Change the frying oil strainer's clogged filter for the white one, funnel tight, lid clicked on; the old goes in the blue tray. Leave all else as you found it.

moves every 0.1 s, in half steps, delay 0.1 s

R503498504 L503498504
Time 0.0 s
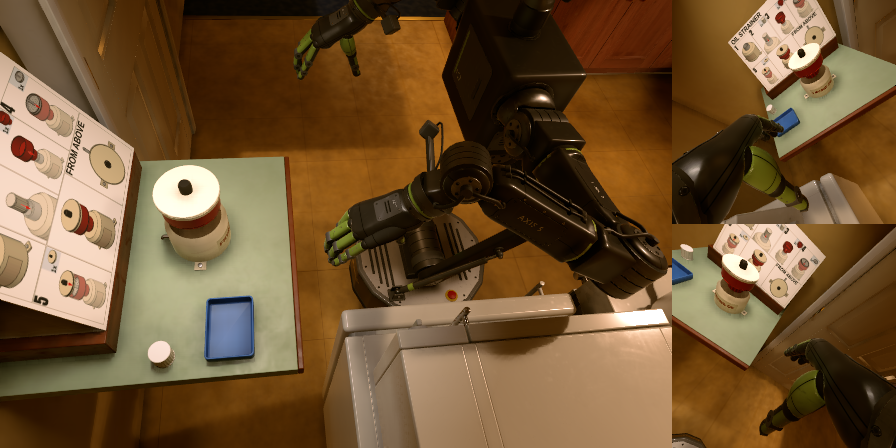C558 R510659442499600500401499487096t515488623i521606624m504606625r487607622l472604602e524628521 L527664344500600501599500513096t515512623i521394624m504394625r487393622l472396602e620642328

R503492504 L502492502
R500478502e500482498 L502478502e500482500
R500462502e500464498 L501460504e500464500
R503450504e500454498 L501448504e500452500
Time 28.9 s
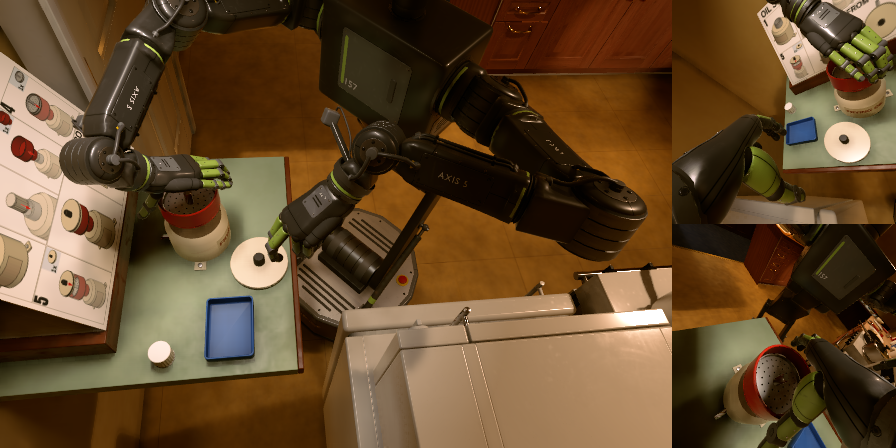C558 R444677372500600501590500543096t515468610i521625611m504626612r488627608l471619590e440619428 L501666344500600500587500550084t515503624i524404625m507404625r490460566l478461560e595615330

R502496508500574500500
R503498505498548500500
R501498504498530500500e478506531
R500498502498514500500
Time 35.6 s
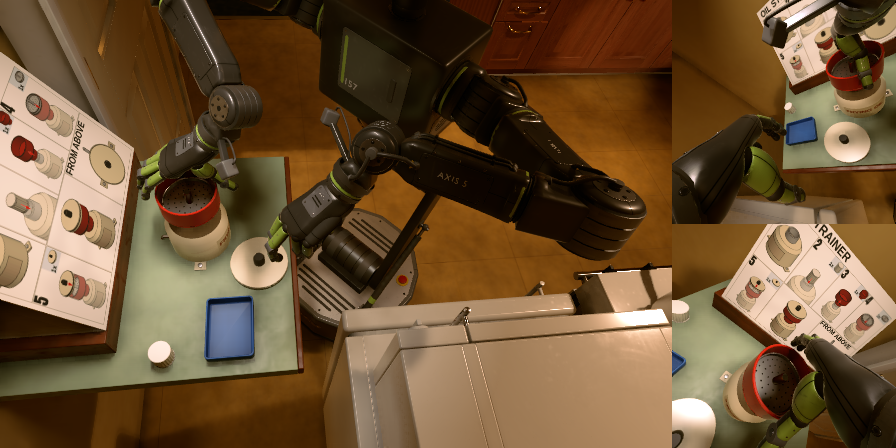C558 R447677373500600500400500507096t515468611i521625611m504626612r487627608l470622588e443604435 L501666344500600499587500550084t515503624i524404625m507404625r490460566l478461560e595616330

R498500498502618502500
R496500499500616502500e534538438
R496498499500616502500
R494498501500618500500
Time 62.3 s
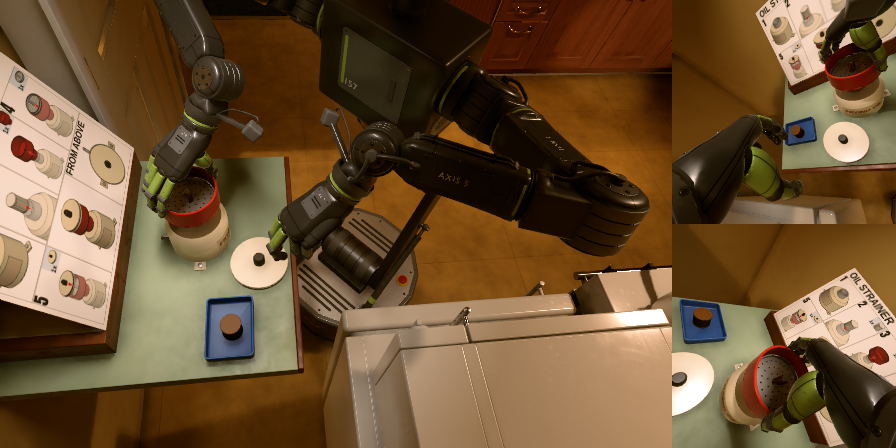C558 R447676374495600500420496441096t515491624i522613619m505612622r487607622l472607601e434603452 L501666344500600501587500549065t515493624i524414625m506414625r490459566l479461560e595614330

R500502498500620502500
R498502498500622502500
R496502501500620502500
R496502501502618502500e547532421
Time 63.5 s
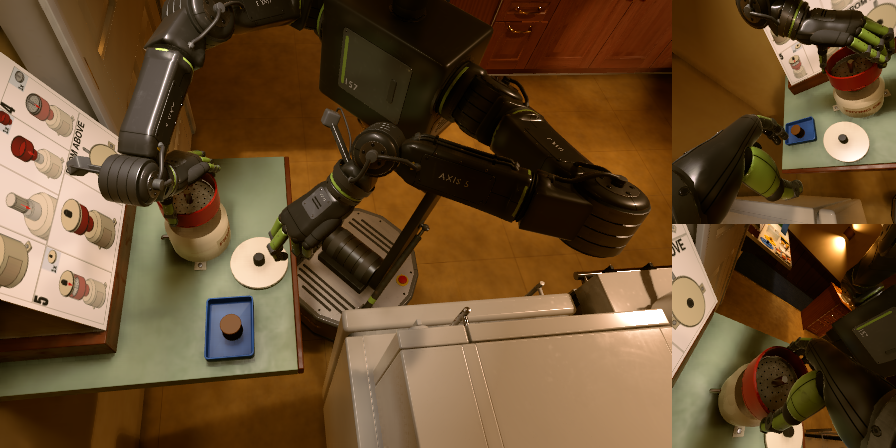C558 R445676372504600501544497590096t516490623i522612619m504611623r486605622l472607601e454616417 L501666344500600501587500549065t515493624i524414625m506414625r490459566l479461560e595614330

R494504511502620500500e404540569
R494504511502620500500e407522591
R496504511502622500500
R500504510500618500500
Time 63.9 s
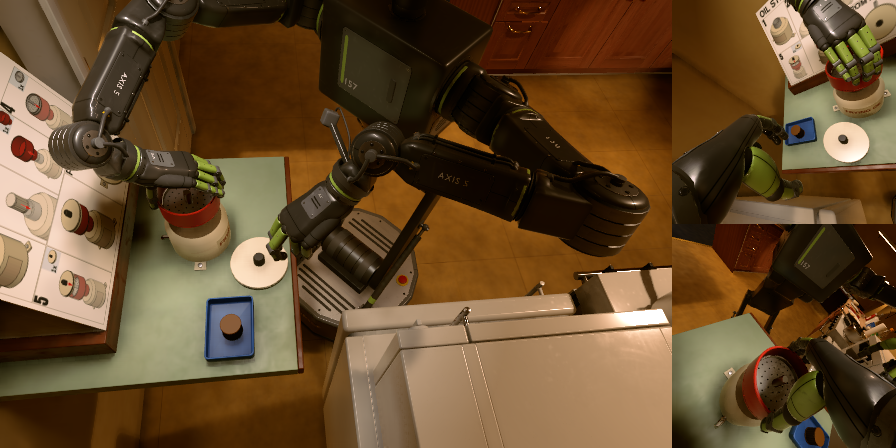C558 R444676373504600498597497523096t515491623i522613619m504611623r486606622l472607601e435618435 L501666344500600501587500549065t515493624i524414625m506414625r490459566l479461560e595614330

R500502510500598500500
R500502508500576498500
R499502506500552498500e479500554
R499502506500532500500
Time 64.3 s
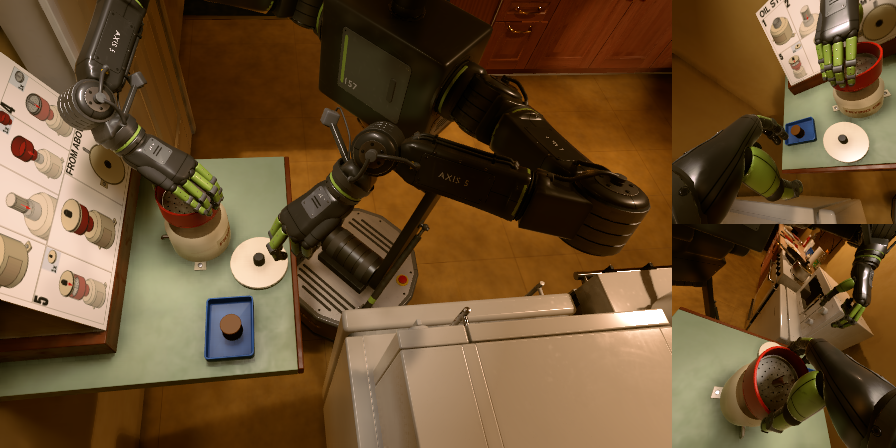C558 R444676374503600496594496466096t515491623i521613619m504611623r486606622l472607601e429614452 L501666344500600501587500549065t515493624i524414625m506414625r490459566l479461560e595614330

R499502506498516500500
R499502504498506500500
hold
Rt503521503i498491503
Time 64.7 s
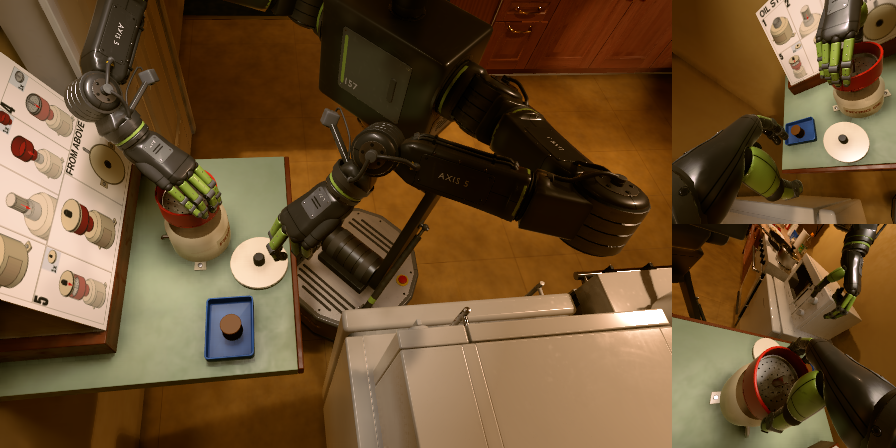C558 R444676374502600495591496460096t515491623i521613619m504611623r486606622l472607601e428614455 L501666344500600501587500549065t515493624i524414625m506414625r490459566l479461560e595614330

R500496502
hold
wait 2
R501500506500498500500t500518503i498492503m501491502r501498500
R499504506500496500500t500507502i499497502m500496501r500499500l500501500
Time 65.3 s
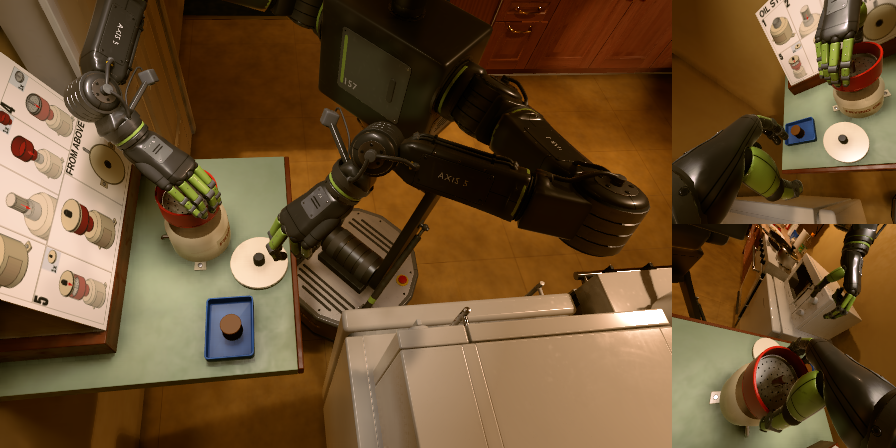C558 R444676373502600495592496460096t517491623i521613619m504611623r486606622l472607601e428614455 L500666344500600501587500549065t515493624i524414625m506414625r490459566l479461560e595614330

R499504504500488500500t500499500i500501500m500501500r500501500
R499504504500478500500t500497500i501502498m500503498r500503499l500502499
R498504502502462498500t500496499i501504496m501504496r500505498l501503498
R498502500502444498500t500489495i500510492m501514489r501513492l500508494
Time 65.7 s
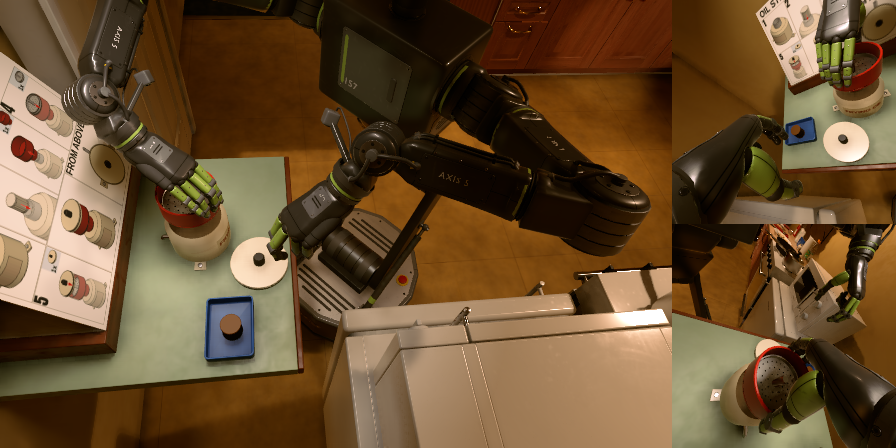C558 R444676374502600496596496471096t517487623i521615617m503614622r485608621l472608600e429616450 L501666344500600501587500549065t515493624i524414625m506414625r490459566l479461560e595614330

R501502496500424500500t503476483i500514489m501519484r502519487l499511490
R503500493500408500500t498478484i500510492m500512490r502513490
R505498495500396500500t498490492i500505496m500501499r501508494
R507498494500390500500t496497497i500500501m500495504r500501498
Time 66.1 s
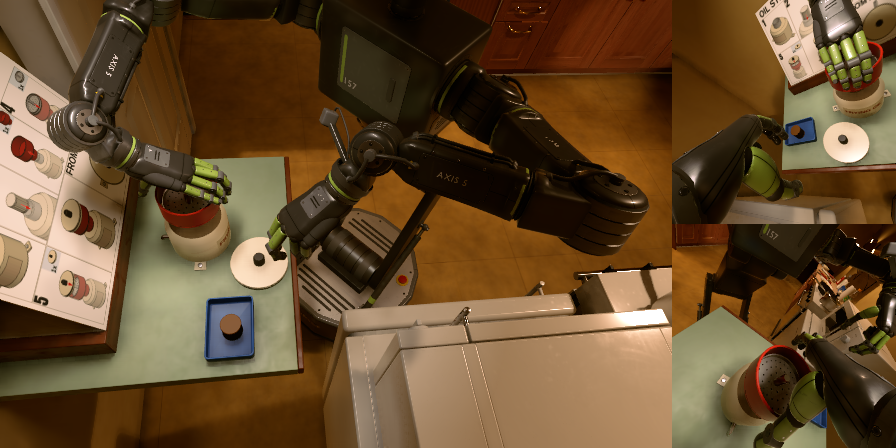C558 R444677373504600498596496529096t518467611i521629607m504631608r487625609l471617592e437622431 L500666344500600501587499549065t515493624i524414625m506414625r490459566l479461560e595614330

R507498496500402500500i500496504m500496504l499504496e571506418
R506498501500418500500e572474436
R505496503500428502500e569462451
R505496503500420502500l500502498
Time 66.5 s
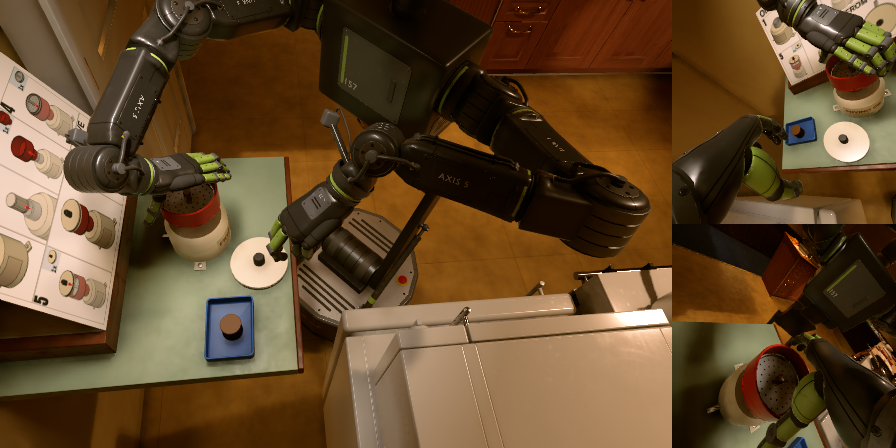C558 R445677372504600501555497583096t515467610i521625610m504626612r487626608l471621589e451618418 L501666344500600501587500549065t515493624i524414625m506414625r490459566l479461560e595614330

R507498503500400500500e531482483
R507498503498386498500e509478502
R507498503498382498500
R507498505498382500500
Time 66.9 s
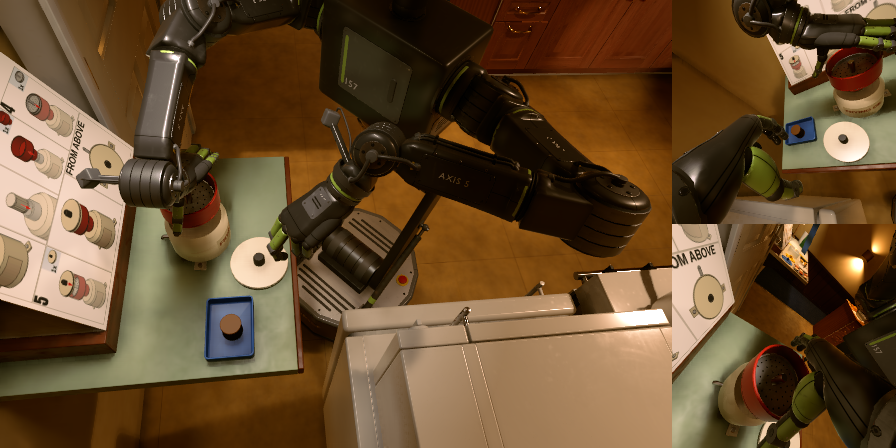C558 R446677371502600503483498599096t515468611i521625611m504626612r487626608l470622587e454612418 L501666344500600501587500549065t515493624i524414625m506414625r490459566l479461560e595614330

R507496505498382500500
R506496507498382498500e484448548
R504498509497384496500e462466561
R502498510498384498500e446484573
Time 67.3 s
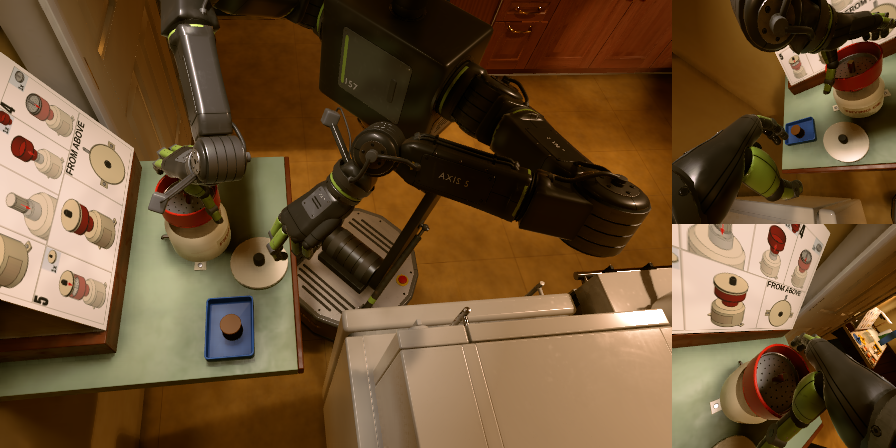C558 R447677372499600502413498549096t515468611i521625611m504626612r487626608l470622587e449602429 L501666344500600501587500549065t515493624i524414625m506414625r490459566l479461560e595614330

R502498510498384498500
R500498510498384498500
R500496508499384496500
R498498509499386496500e442522602
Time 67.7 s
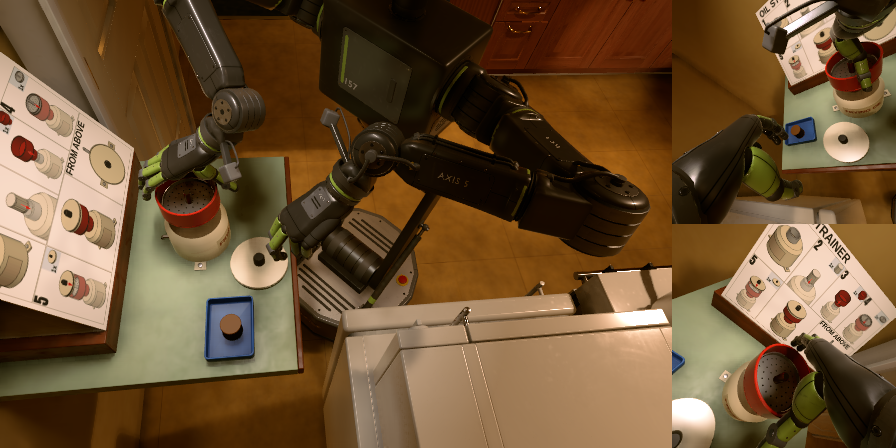C558 R447677373499600501407499464096t515468611i521625611m504626612r487626608l470622587e437601449 L500666344500600501587500549065t515493624i524414625m506414625r490459566l479461560e595614330

R496500509500392498500e449530599
R495500507498402498500e458536584
R495500505498418498500
R495498503500440498500
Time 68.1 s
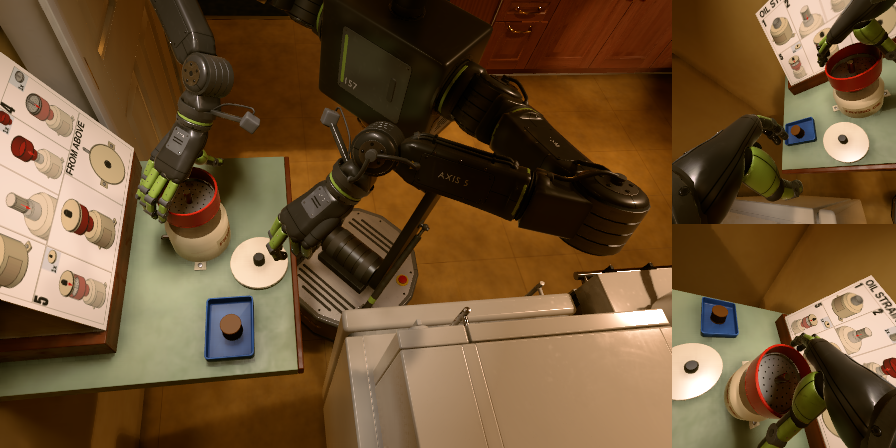C558 R447677375499600500459499409096t515468611i521625611m504626612r487626608l470622587e428608466 L500666344500600501587500549065t515493624i524414625m506414625r490459566l479461560e595614330

R496498501500460498500
R498498500500478498500
R500500502500492498500
hold
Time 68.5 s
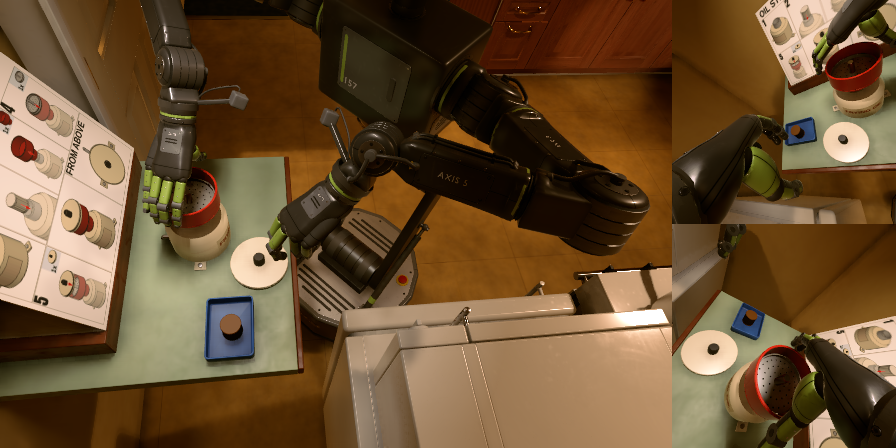C558 R446677374499600500484500401096t515468611i521625611m504626612r487626608l470622587e426610469 L500666344500600501587500549065t515493624i524414625m506414625r490459566l479461560e595614330

R500498502500500500500
hold
hold
R500498502500502500500t500506505i500491507m500489508r501491508l501490509
Rt500513508i500490508m500488509r501490509l501489510
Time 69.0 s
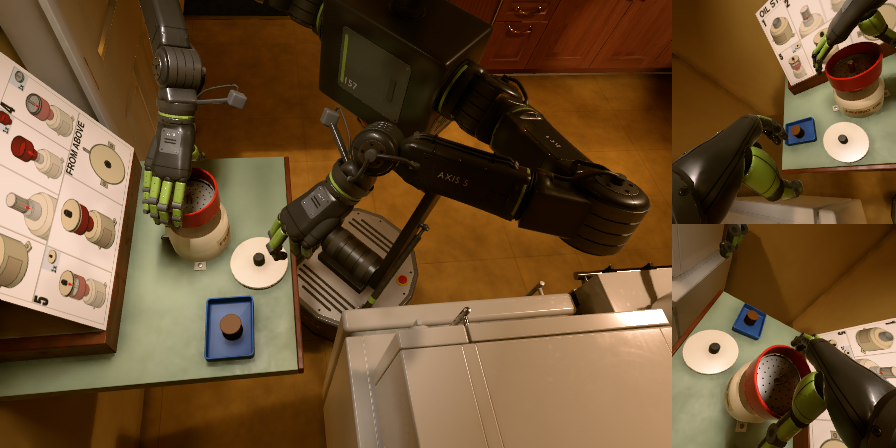C558 R446677374500600500484500401096t515469612i521623612m504624614r487625610l471620589e426611470 L500666344500600501587500549065t515493624i524414625m506414625r490459566l479461560e595614330

R503498504500502500500i500489508m500488508r500489508l501490509
R503498504500504500500i500489507m500488507r500486507l501490508
R503498504500504500500t500503502i500498501m500498501r500486505l501489507
R503500504500506500500t500502502i500502499m500501499r500488504l500490506
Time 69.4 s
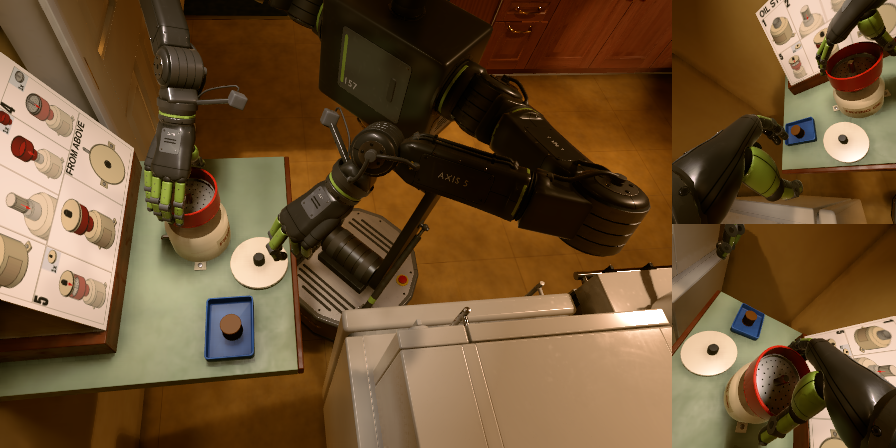C558 R446676374500600499482499402096t515481619i522615620m504612623r488608620l472605602e426610469 L500666344500600501587500549065t515493624i524414625m506414625r490459566l479461560e595614330

R501502506502508500500t500505503r500503499l500492504
R502502508502514500500t500507503i500502498l500496502
R503500505500524500500t500512504
R502500502500538500500t500512503l500507496e513480475
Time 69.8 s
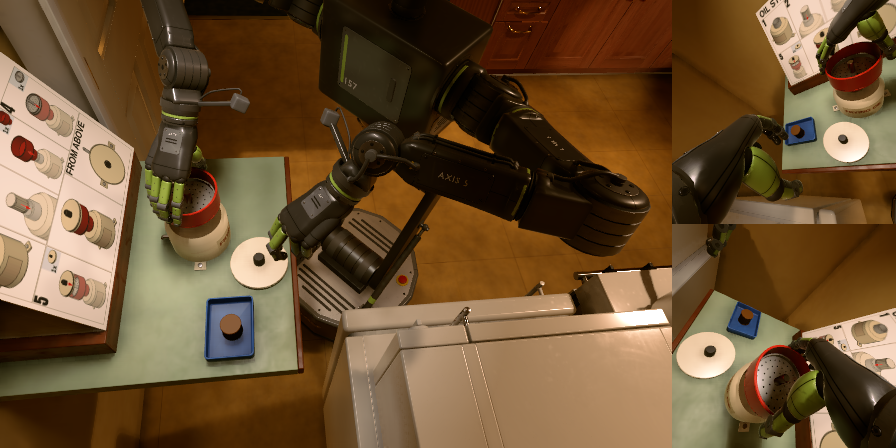C558 R446677374500600500471500404096t515488623i522617617m504615621r487611619l472599605e427609468 L500666344500600501587500549065t515493624i524414625m506414625r490459566l479461560e595614330

R504500501500556500500l500508496
R506498499500572502500t501500500i499497502m500496501l500508495
R505498495500590502500t501508502i499490504m500492502r500498501
R503498495500604502500t501520503i498484506m500489503r500497501e549470404
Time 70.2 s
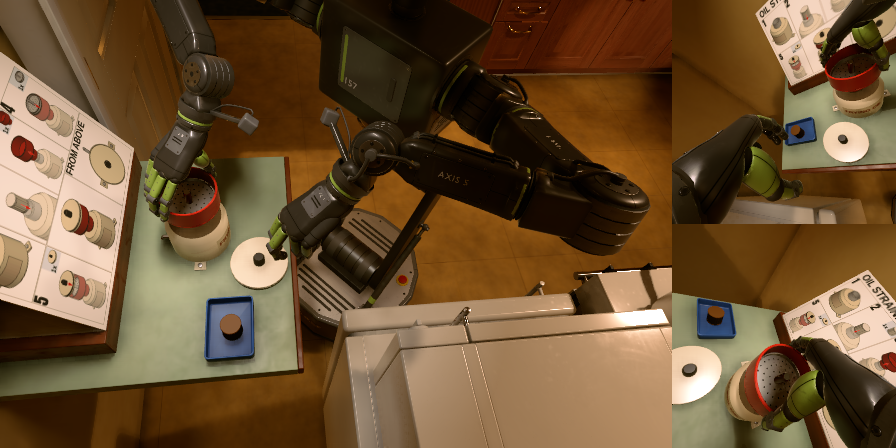C558 R447677374500600500434500424096t515492624i522618617m504615621r487611619l472607600e430605461 L500666344500600501587500549065t515493624i524414625m506414625r490459566l479461560e595614330

R503500495500610502500t501525503m500491502r500497501
R503500495502612502500i499488504r500497501
R501500496502612500500l500500501e554506407
R499500496500612500500m500491501
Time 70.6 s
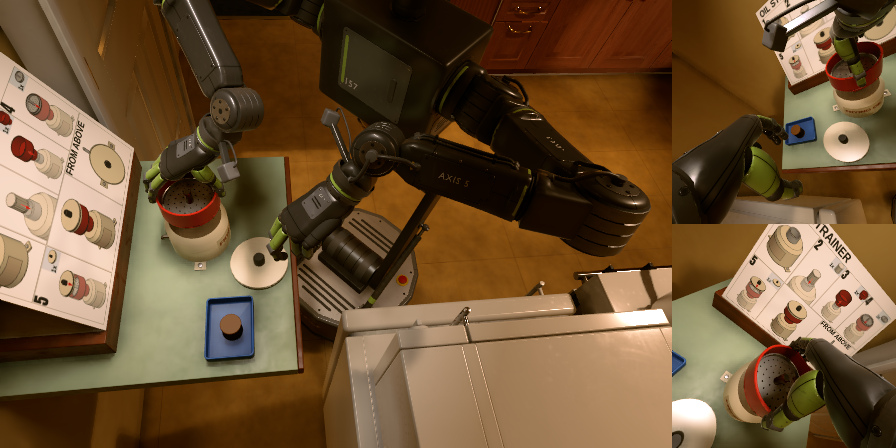C558 R447677372500600500400500507096t515494624i522615618m504614621r487609620l472608599e444601436 L501666344500600501587500549065t515493624i524414625m506414625r490459566l479461560e595614330

R497500496500612502500
R496500499500612502500
R496500499500610502500
R496500501502610502500
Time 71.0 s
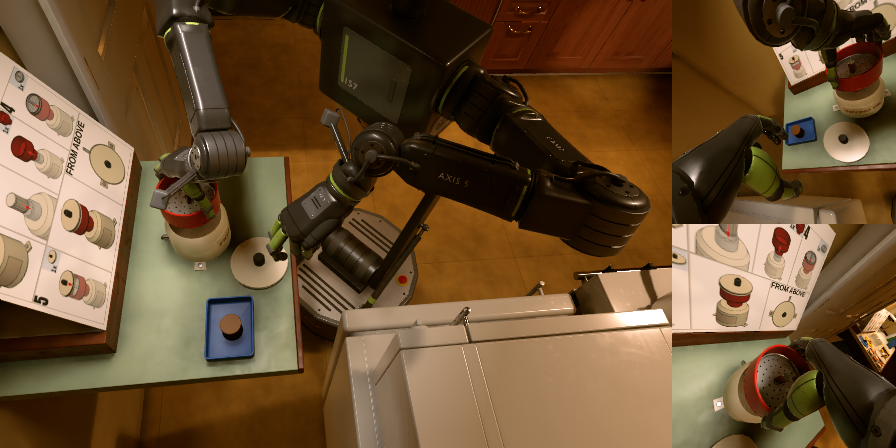C558 R446677371500600500430500571096t515494624i522615618m504613621r487609620l472608600e450606425 L501666344500600501587500549065t515493624i524414625m506414625r490459566l479461560e595614330

R494500501502610502500
R495500503502610502500e510544471
R495500505503610504500e508532480
R495500505503610504500
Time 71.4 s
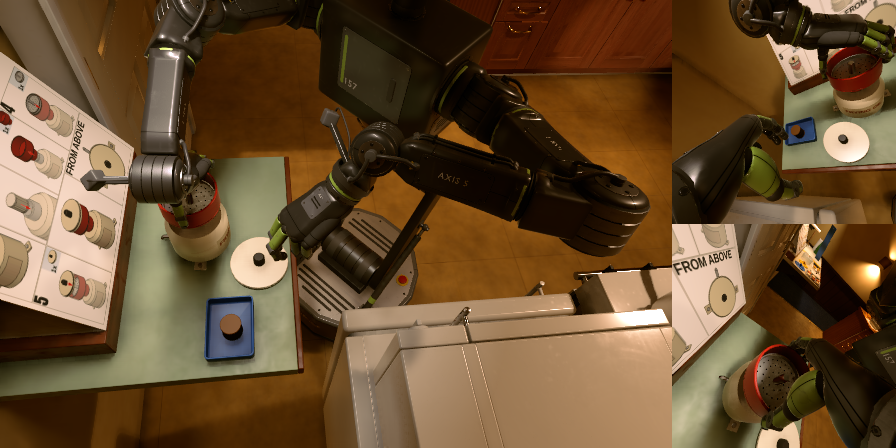C558 R445677371500600499515500599096t515494624i522615618m504613621r487609620l472608600e452617418 L500666344500600501587500549065t515493624i524414625m506414625r490459566l479461560e595614330

R495500507502610502500
R496500509502610500500
R496500509502610500500e442510555
R498500511502610500500e432506576
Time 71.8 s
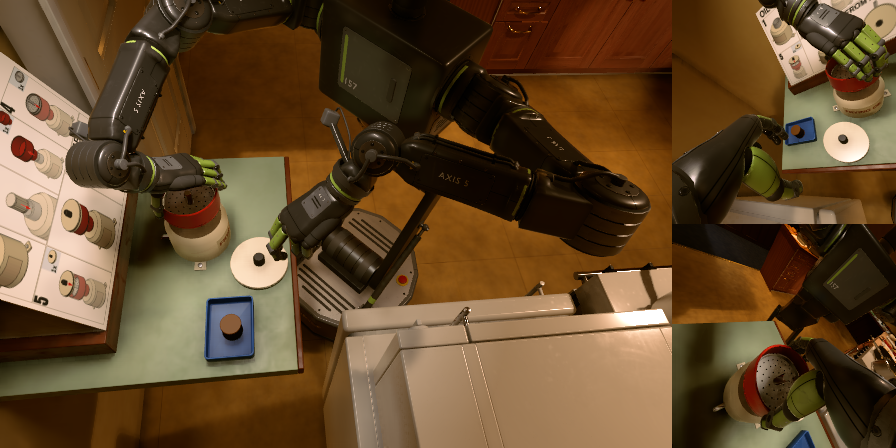C558 R444677372500600499583501556096t516494624i523615618m504613621r487609620l472608600e442619426 L501666344500600501587500549065t515493624i524414625m506414625r490459566l479461560e595614330

R500500510502610500500
R500500510502608500500
R502500510502592500500t499523502i497489504m501491502r501499500
R504500507500570500500
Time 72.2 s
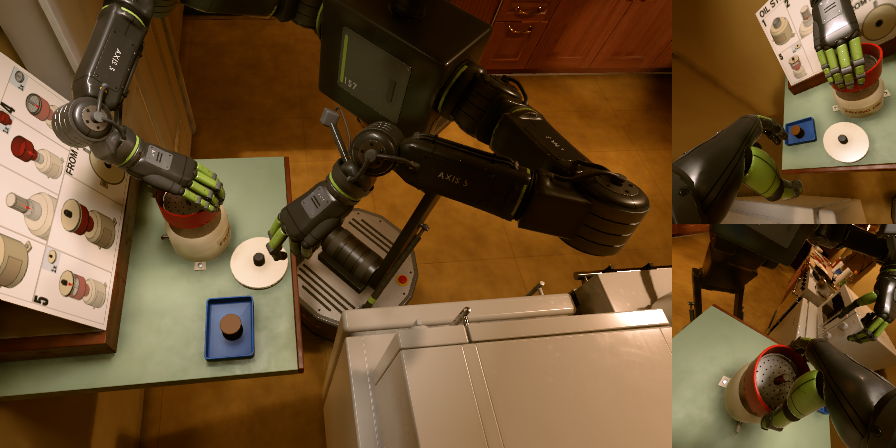C558 R444677373500600500599500490096t515494624i522615618m504613621r487609620l472608600e433617441 L500666344500600501587500549065t515493624i524414625m506414625r490459566l479461560e595614330

R503500505500546500500
R503498504500528500500r501497501
R502498502500514500500
hold
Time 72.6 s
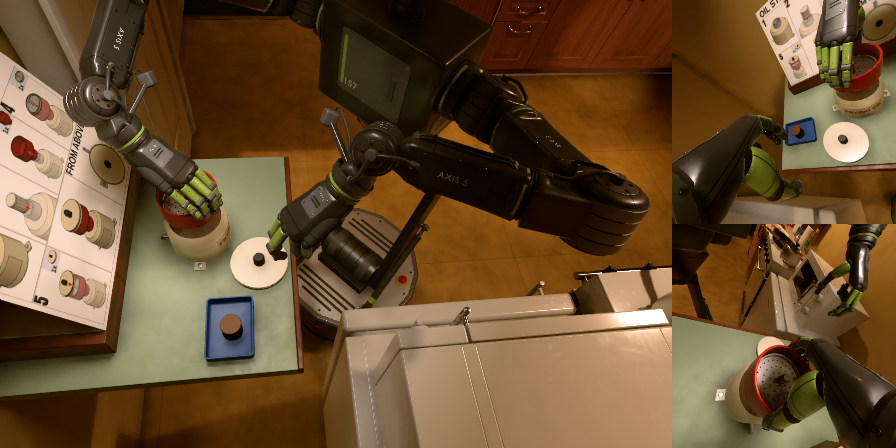C558 R444677374500600500591500459096t514494624i522615618m504613621r487609620l472608600e429613452 L500666344500600501587500549065t515493624i524414625m506414625r490459566l479461560e595614330

Rt502523503
hold
Rt501518502i498492503m500493501r501498501
R500498502500498500500t500506501i499497501m500498500r500499500
R500498502500494500500t499499499i500501499m500501499r500501499l500501499
R500498502500488500500t499497499i500503498m500503498r500504498l500503498
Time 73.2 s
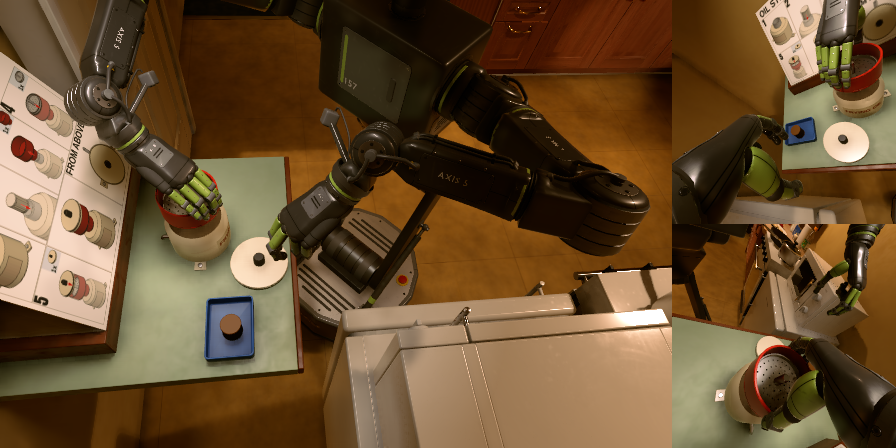C558 R444677374500600500592499460096t515493624i522615618m503614621r487609620l472608600e429613452 L500666344500600501587500549065t515493624i524414625m506414625r490459566l479461560e595614330

R500498502500480500500t499494497i500505496m500505496r500504497l500505496
R500498500500464500500t499483493i500513490m501511492r501513491l499511490
R502500500500446500500t500479488i500511492r501511493
R502500498500428500500t502484491i499504498m500506496r500509494
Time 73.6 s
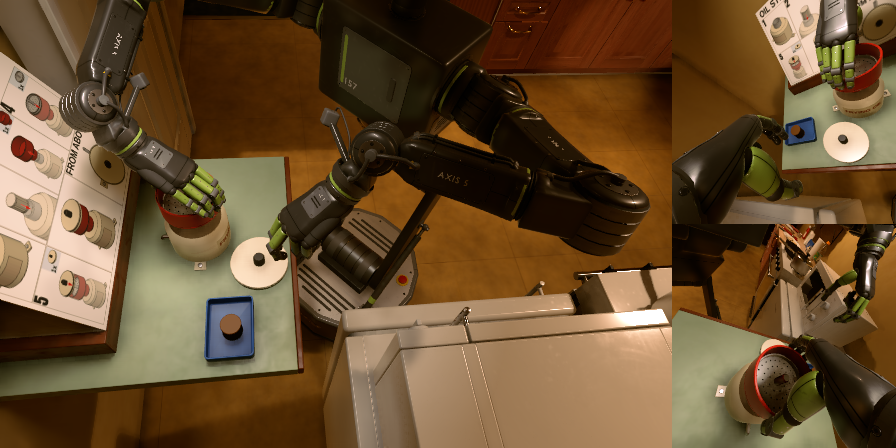C558 R444677374500600500598500480096t514481619i522625611m504622615r487618614l472614595e431616445 L500666344500600501587500549065t515493624i524414625m506414625r490459566l479461560e595614330

R501498496500414500500t499493495r500506496
R503498495500402500500t500498498
R505498497500392500500l499503497
R508498498500388500500
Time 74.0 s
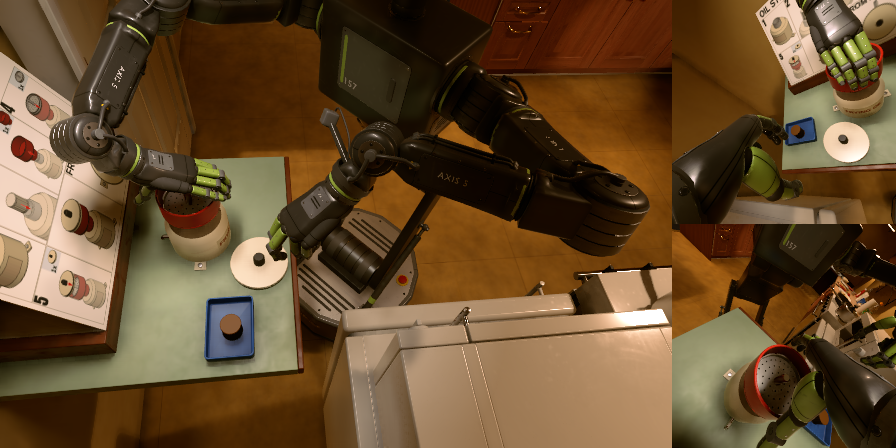C558 R444677372500600499593500537096t514469612i521626611m504625612r488625609l472617592e437621431 L500666344500600501587500549065t515493624i524414625m506414625r490459566l479461560e595614330

R508498498500388500500l499504496e572484432
R506498501500386500500e565466450
R506494501500388500500
R507498503500388500500e527462494
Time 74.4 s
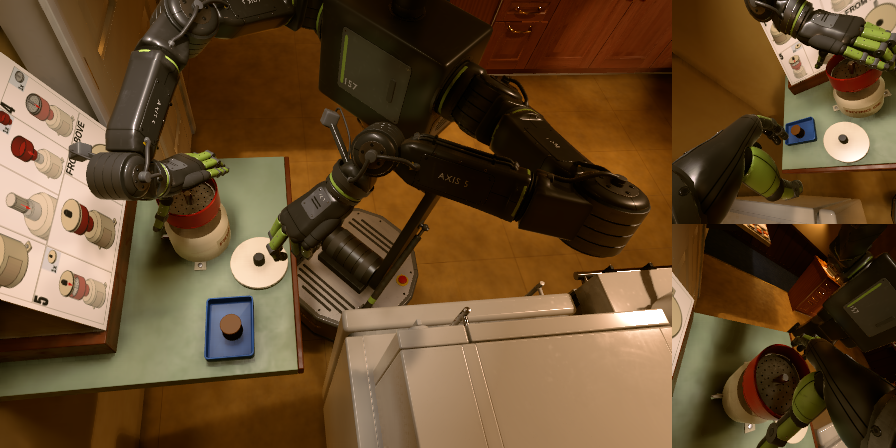C558 R445678371501600499535500594096t515468611i521625611m504625612r488626609l471620589e450618418 L501666344500600501587500549065t515493624i524414625m506414625r490459566l479461560e595614330

R505498505500386500500
R506498507500386500500
R505498505498386500500
R504496507498388498500
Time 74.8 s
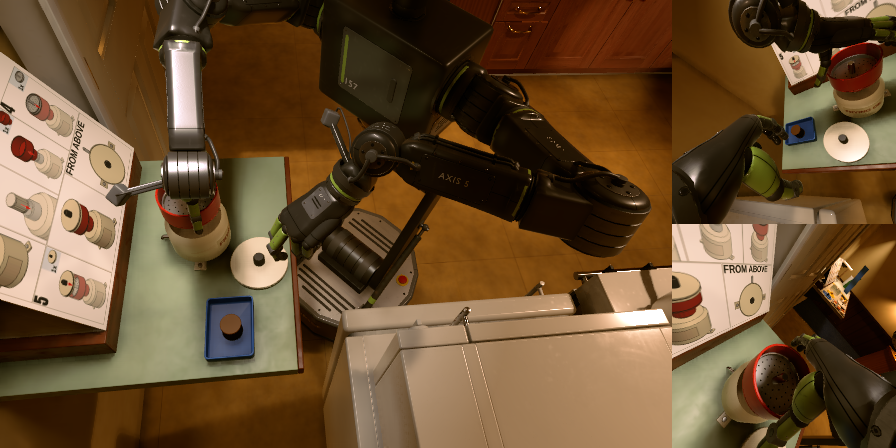C558 R447678371500600500444500583096t515468611i521625611m504625612r488626609l471621588e452606423 L501666344500600501587500549065t515493624i524414625m506414625r490459566l479461560e595614330

R506496509500388498500
R504498509500390500500e456484562
R502498508500392500500
R499498506500410498500
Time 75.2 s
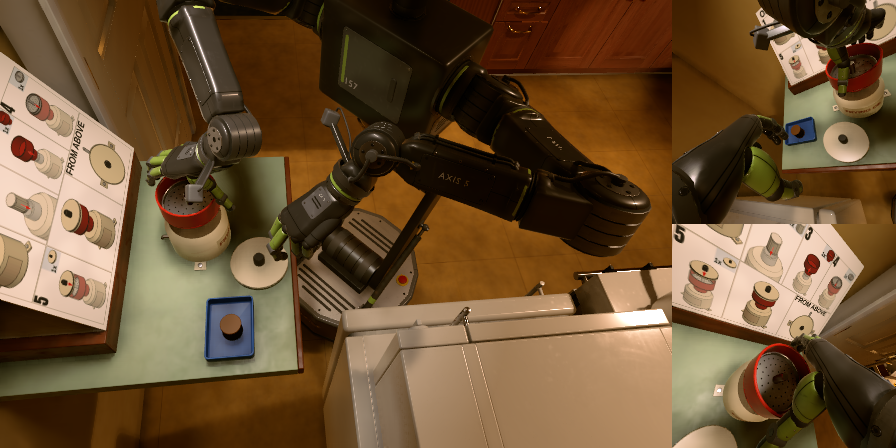C558 R447678373500600500401500514096t515468611i521625611m504625612r488626609l471621588e443602436 L501666344500600501587500549065t515493624i524414625m506414625r490459566l479461560e595614330

R501498506500430498500
R501498506498454500500
R501498504498472500500
hold
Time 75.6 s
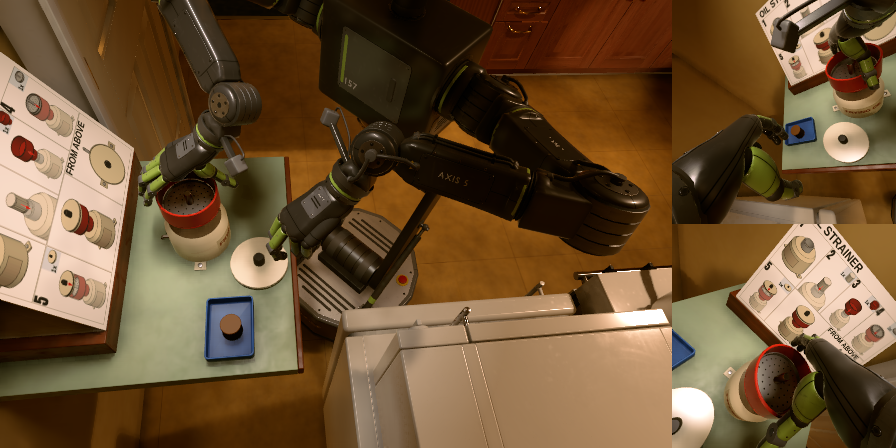C558 R447677373499600500406499467096t515468611i521625611m504625612r488626609l471621588e438602445 L500666344500600501587500549065t515493624i524414625m506414625r490459566l479461560e595614330

hold
R500498502500500500500
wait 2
R499498504500502500500t500503502i500493505m500494504r500494505l501494506
Rt500510507i500487509m500488509r500488509l501489510
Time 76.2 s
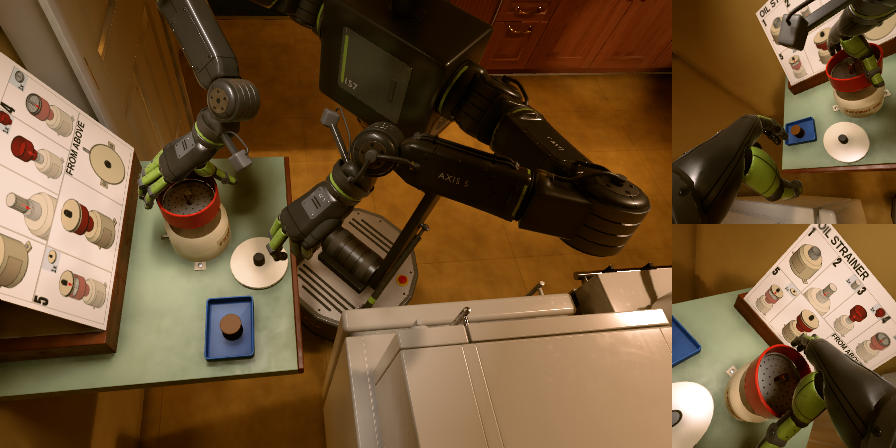C558 R447678373499600500407500464096t515469611i521625611m504625613r488626609l471621588e438602446 L501666344500600501587500549065t515493624i524414625m506414625r490459566l479461560e595614330

R500498502500504500500t500512508i500487509m500488509r500488509l501489510
Ri500488508m500488508r500488508l500489508
R503498504500504500500i500501498m500488505r500487505l500490507
R505500505500504498500t500503501m500500499r500487503l500489507
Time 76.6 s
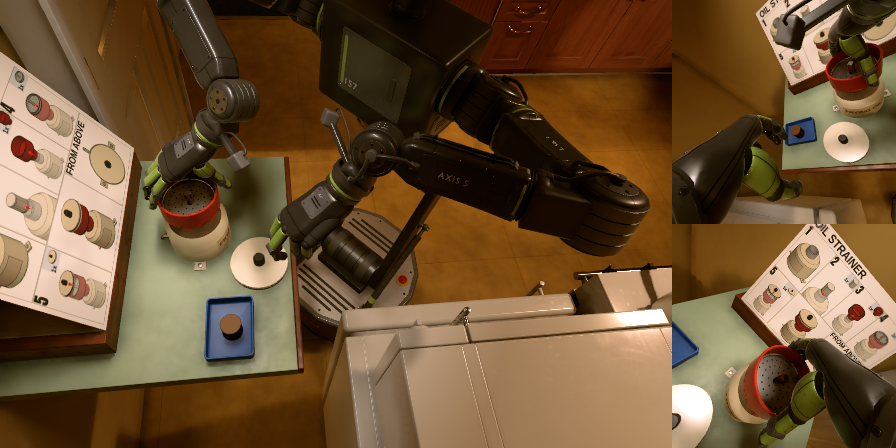C558 R447677373499600500406499466096t515480619i521617619m504612623r488611620l472607600e438601445 L500666344500600501587500549065t515493624i524414625m506414625r490459566l479461560e595614330

R505502505500508498500t500505502i500502497r500488501
R505502505500514500500t500507504r500502500l501494503
R507500503502524500500t500510504i500502499r500503500l501492504
R506500501502534500500t500510503l501491503
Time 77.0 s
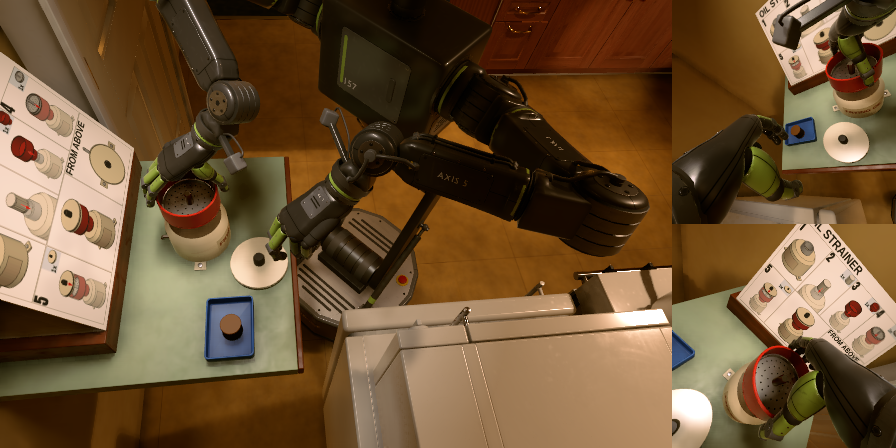C558 R447677373499600499404499472096t515485621i521618616m504613621r487606620l472598606e439601444 L500666344500600501587500549065t515493624i524414625m506414625r490459566l479461560e595614330

R504498497500548500500t500509501r500502499l500496502
R502500498500564500500t500501500i500498501m500498500r500503499l500515491e532504448
R501500496500582500500t499511502i500492503m500494501
R499500496500594500500t500522503i499488505m500491502r500499500l500512493
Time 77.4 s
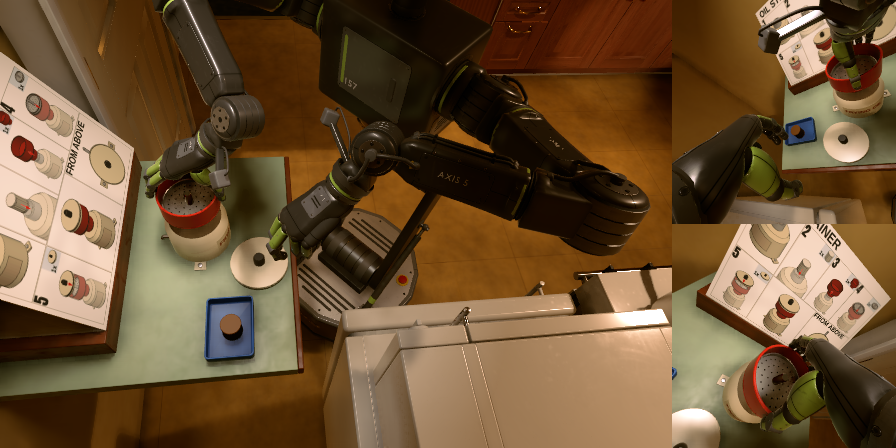C558 R447677373500600500400500506096t515492623i521619616m504615621r487610620l472596607e443602436 L500666344500600501587500549065t515493624i524414625m506414625r490459566l479461560e595614330

R497500496500600500500t501525503i499488504m500490502r500499500l499506496
R496500499500600502500m500489502r500499500
R496500501502600502500i500489504r500498501
R494500501502600502500i500490504
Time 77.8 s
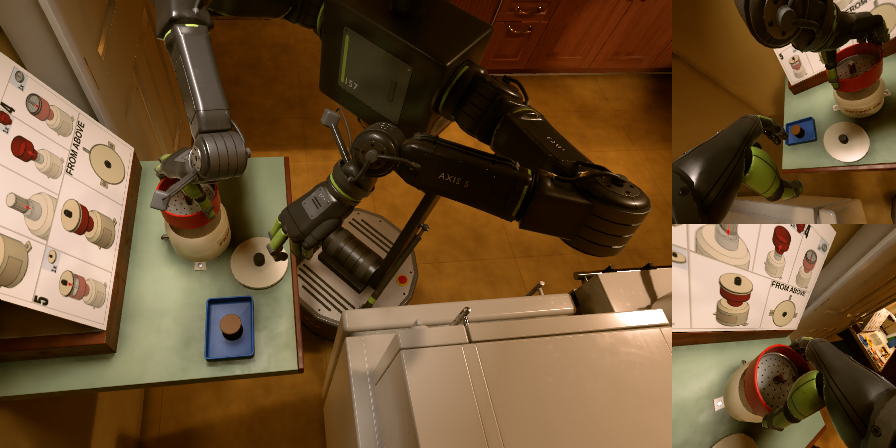C558 R447677371500600500436500577096t514495624i521615617m504615620r487610619l472606601e450610422 L501666344500600501587500549065t515493624i524414625m506414625r490459566l479461560e595614330

R495500503502598502500t502522503
R495500503500596502500r500501500e508536478
R495500505502582502500e509524484
R497500505502566502500
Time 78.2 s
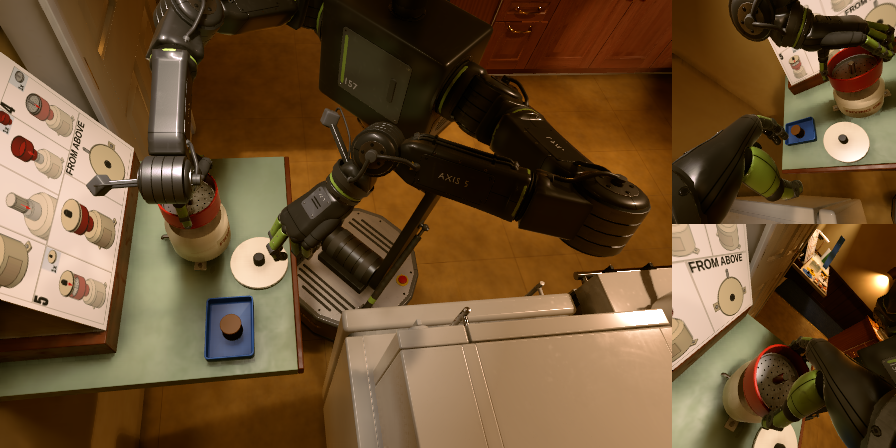C558 R445677371500600500495501600096t515494624i521615617m504615620r487610620l472606601e451616418 L501666344500600501587500549065t515493624i524414625m506414625r490459566l479461560e595614330

R497500505502550502500r500501499e501516494
R497500505502538500500
R499500506502534500500
R499500506502532500500r500497501
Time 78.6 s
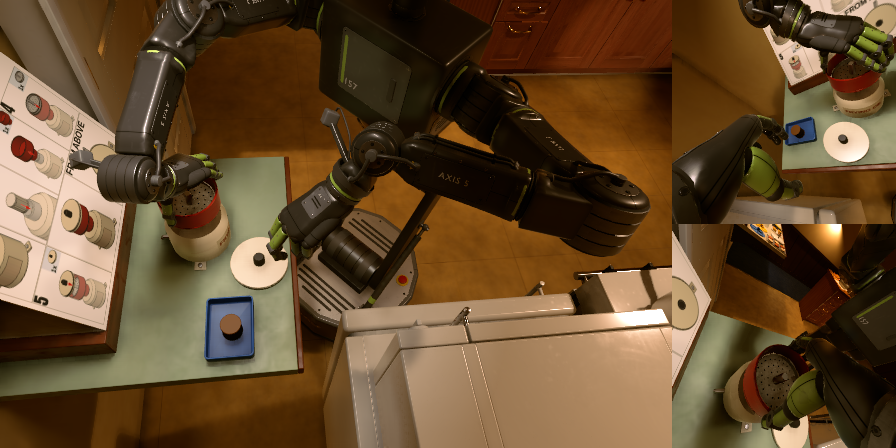C558 R445677371500600499535501594096t515494624i522615617m504615620r487611619l472606601e451618418 L501666344500600501587500549065t515493624i524414625m506414625r490459566l479461560e595614330

R499500506502532500500
R499500506502532500500
R499500506502532500500
R499500506502532500500r501500500
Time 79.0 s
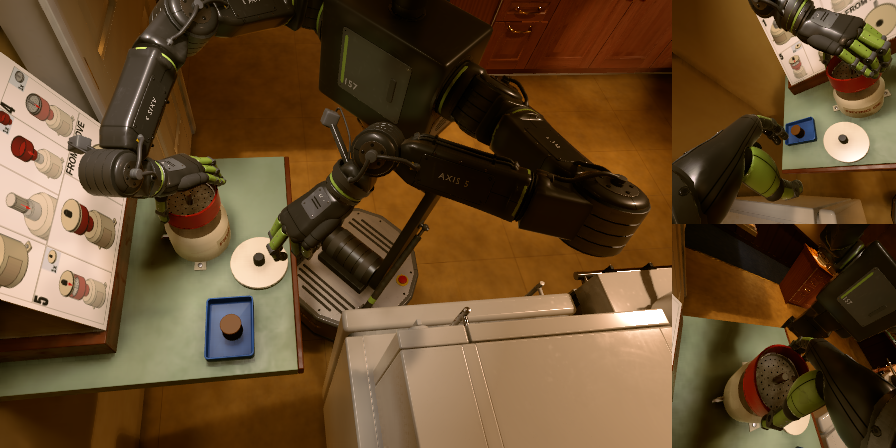C558 R444678371500600500559501581096t515494624i522615618m504614621r487609620l472607601e448619420 L501666344500600501587500549065t515493624i524414625m506414625r490459566l479461560e595614330

R499500506502534498500e482514512
R499500506502534498500
R499500506500534500500t504523502i498491503m498488502r500499500
R501500506500534500500
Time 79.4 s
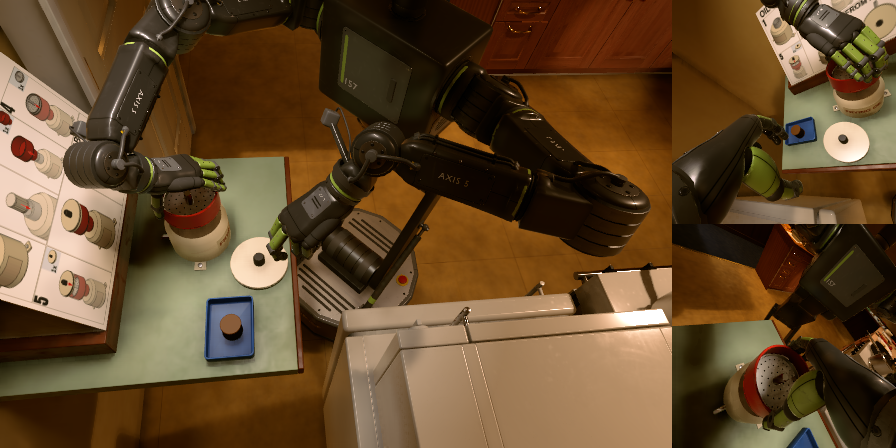C558 R444678372500600500577500564096t512494624i523615618m505615620r488610620l472607601e443620424 L500666344500600501587500549065t515493624i524414625m506414625r490459566l479461560e595614330

R501500506502534498500t507523503m498488503
R501500504502534500500r499498501
R501500504500528500500
R499500506500518500500t510524503i496492503m499490502
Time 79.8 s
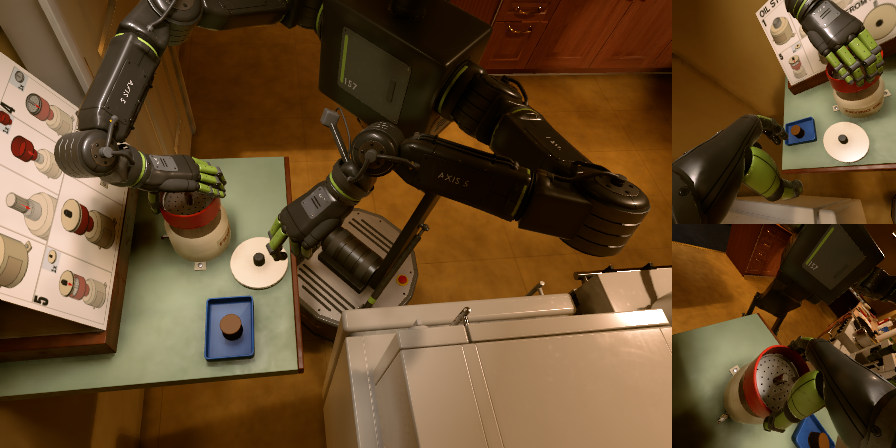C558 R444678372500600500589500546096t511494624i523614618m504613621r487609620l472607600e440619428 L500666344500600501587500549065t515493624i524414625m506414625r490459566l479461560e595614330

R499500506500516500500t511524503r500501500
R499500506500516500500
R499500506500514500500
R500500508500514500500t512523503m499490502r500501499
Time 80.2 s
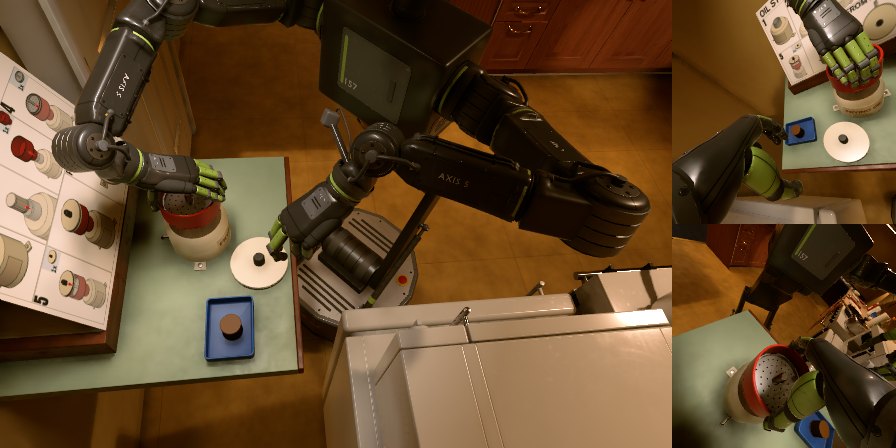C558 R444678372500600500593500538096t511494624i522614618m504613621r487610620l472607600e439619430 L501666344500600501587500549065t515493624i524414625m506414625r490459566l479461560e595614330

R500500508500516500500
R500500508500516500500t515523503i496492503
R500500508500516500500t516523503i495492503r501497501
R501498506500498500500t518524503r501498501
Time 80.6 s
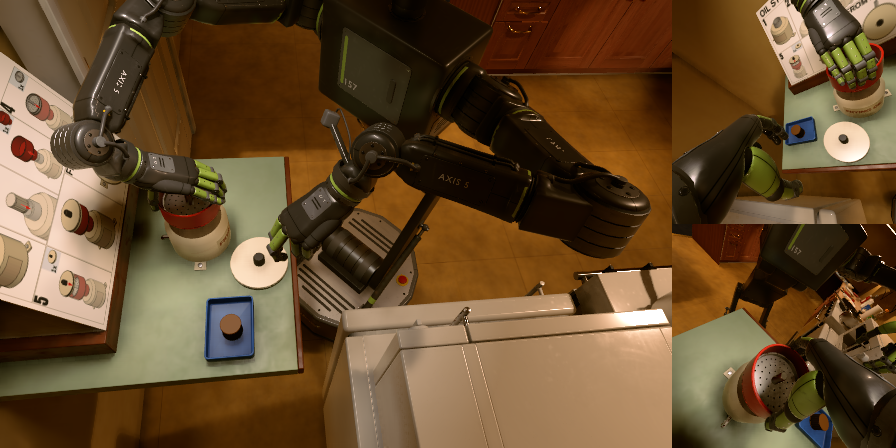C558 R444678372500600500595500532096t510494624i522615618m504613621r487611619l472607600e438618431 L501666344500600501587500549065t515493624i524414625m506414625r490459566l479461560e595614330

hold
hold
hold
hold
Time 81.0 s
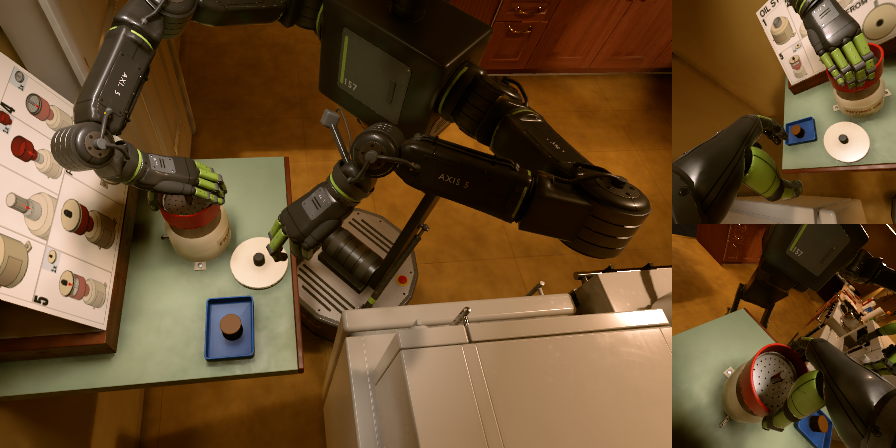C558 R444678371500600500594500535096t514494624i520615618m503612622r488609620l472608600e439619430 L501666344500600501587500549065t515493624i524414625m506414625r490459566l479461560e595614330

R501498506500500500500
hold
Rm500493501r500501500
hold
Rt508519503i497493503m500494501l500501499 L499498504t500498500i500501500
R498498509t503507502i499497501m500498501r500499500 L492508510500496500500m500501500
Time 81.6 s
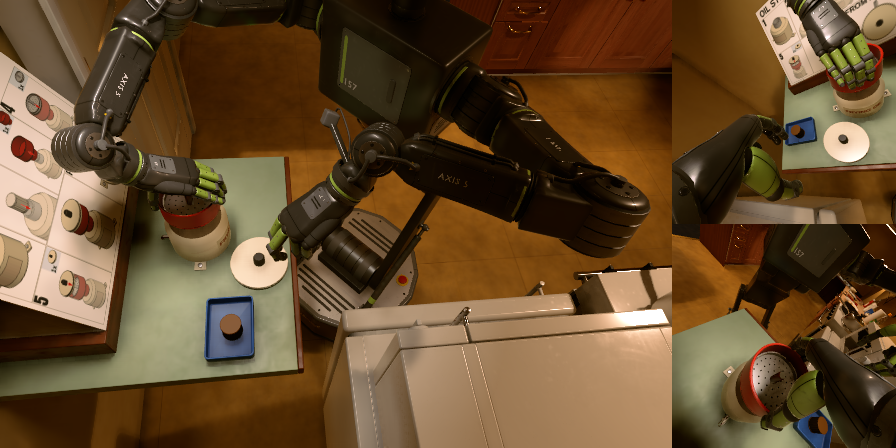C558 R444678371500600500593500536096t516494624i520615618m502612622r488610620l472608600e439619430 L500666344500600501587500549065t515493624i524414625m506414625r490459566l479461560e595614330

R498496511500506500500t500499499i500501499m500501499r500500499 L483518516500492500500t500499500
R498482511t501497499i500503498m500503498r500503498 L471536527500486500500
R496462511500506500500t502495497i500505496m500505496r500506497l500504497 L458550533498480500500
R494448522498500500500t501486493i500512491m501512491r500512492l499514488 L447562540498476500500
